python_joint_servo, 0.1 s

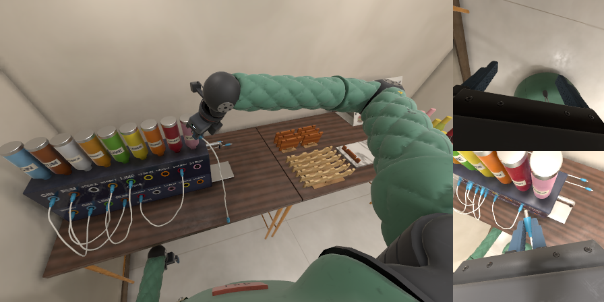R joints 80 46 -76 139 65 -82 55, 580 -56 1233, 40 30 -87, 59 -81 -1, 12. L joints -12 5 -6 81 4 -67 6, 440 242 429, 0 0 -100, 0 -100 0, 110. Torso joints 848. Base. Camera 137 -24 1608, 66 -19 -72, -28 -96 0
right.servo_j([1.389, 0.809, -1.330, 2.423, 1.137, -1.432, 0.966])
right.gripper.move(0.012)
left.servo_j([-0.216, 0.090, -0.112, 1.406, 0.067, -1.178, 0.104])
left.gripper.move(0.110)
torso.move(0.848)
base.move(0.000, 0.000, 0.000)

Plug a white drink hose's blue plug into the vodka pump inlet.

right.servo_j([1.378, 0.875, -1.315, 2.416, 1.195, -1.360, 0.803])
right.gripper.move(0.000)
